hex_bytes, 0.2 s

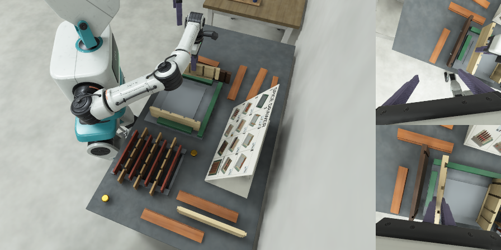R 34 872 849, 0 100 0, -29 0 -96, 14. L -50 727 1062, 0 100 0, 16 0 -99, 128. Base. Camera 1021, 0 86 51, 100 0 0

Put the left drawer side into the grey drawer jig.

7F37769638037E68BCFF6800800800800800800000800800800
